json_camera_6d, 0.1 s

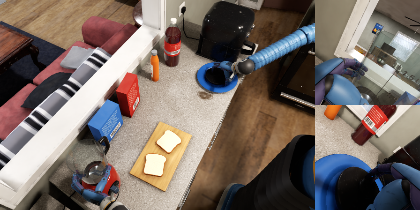R 399 -179 1526, -8 46 88, -57 -75 33, 106, tips 15 -19 141, 24 102 142, 6 102 143, -9 32 70. L -260 271 983, -15 -61 78, 99 -14 8, 116, tips 15 20 141, 23 -114 140, 6 -113 141, -11 -109 138. Camera 1187, -2 -57 -82
{"right": {"position": [0.399, -0.179, 1.526], "rotation": [-0.814, 0.481, -0.324, -0.575, -0.747, 0.334], "gripper": 0.106, "thumb": [0.015, -0.019, 0.141], "index": [0.024, 0.102, 0.142], "middle": [0.006, 0.102, 0.143], "ring": [-0.009, 0.032, 0.070]}, "left": {"position": [-0.260, 0.271, 0.983], "rotation": [-0.064, -0.780, -0.622, 0.987, -0.142, 0.078], "gripper": 0.116, "thumb": [0.015, 0.020, 0.141], "index": [0.023, -0.114, 0.140], "middle": [0.006, -0.113, 0.141], "ring": [-0.011, -0.109, 0.138]}}

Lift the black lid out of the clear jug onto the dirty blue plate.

{"right": {"position": [0.399, -0.185, 1.517], "rotation": [-0.814, 0.481, -0.324, -0.575, -0.747, 0.334], "gripper": 0.116, "thumb": [0.015, -0.025, 0.139], "index": [0.024, 0.109, 0.142], "middle": [0.006, 0.109, 0.142], "ring": [-0.009, 0.032, 0.069]}, "left": {"position": [-0.260, 0.270, 0.984], "rotation": [-0.066, -0.780, -0.622, 0.987, -0.144, 0.075], "gripper": 0.116, "thumb": [0.014, 0.021, 0.141], "index": [0.023, -0.114, 0.141], "middle": [0.006, -0.113, 0.142], "ring": [-0.011, -0.109, 0.138]}}
